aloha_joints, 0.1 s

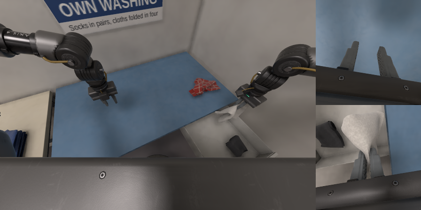R joints 115 61 -131 113 -68 4 -157, 435 -445 916, 0 0 -100, 90 43 0, 9. L joints 109 37 -116 125 -70 5 18, 438 251 948, 0 0 -100, 38 -92 0, 37. Torso joints 733. Base. Head 0 57. Camera 120 -1 1415, 54 0 -84, 0 -100 0
[1.901, 0.646, -2.017, 2.177, -1.225, 0.079, 0.310, 0.34, 2.006, 1.067, -2.284, 1.980, -1.194, 0.067, -2.737, 0.08, 0.733, 0.000, 0.000, 0.000, 0.001, 0.999]

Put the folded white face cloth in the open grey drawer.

[1.900, 0.647, -2.017, 2.176, -1.224, 0.079, 0.309, 0.34, 1.816, 1.061, -2.217, 1.919, -1.123, -0.028, -2.780, 0.05, 0.733, 0.000, 0.000, 0.000, 0.001, 0.999]
